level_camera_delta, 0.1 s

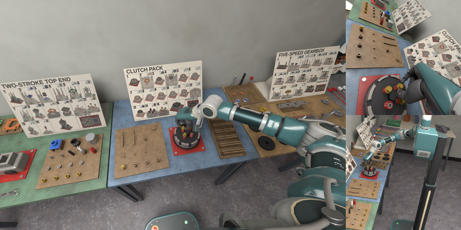R 50 622 394, 2 100 0, -88 1 47, 9, tips 15 30 125, 15 65 126, 7 42 70, -10 40 61, -21 39 56. Base. Head -11 53. Camera 1527, 0 80 60, 100 0 0

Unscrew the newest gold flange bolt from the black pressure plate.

R499500499501542501501t501500500i500500500m500500503r500500502l501500502 B500500500
